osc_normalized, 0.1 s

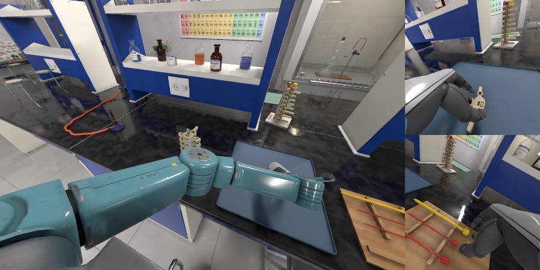R 523 -586 106, 0 26 -97, 100 0 0, 29, tips 15 16 124, 16 77 126, 7 43 75. L 540 -131 38, 37 -33 -87, -67 -75 0, 29, tips 15 -17 125, 15 -77 126, 6 -43 74. Base. Head 23 40. Camera 129 34 526, 71 30 -64, 40 -92 0

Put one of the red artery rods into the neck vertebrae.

[0.000, 0.000, 0.000, 0.000, 0.000, 0.000, 0.41, 0.000, 0.000, 0.000, 0.000, 0.000, 0.000, 0.000, 0.000, 0.000, 0.000, 0.001, -0.027, 0.000, 0.000, 0.000, 0.39, 0.000, 0.000, 0.000, 0.000, 0.000, 0.000, 0.000, 0.000, 0.000, 0.000, 0.000, 0.000, 0.000, 0.000]
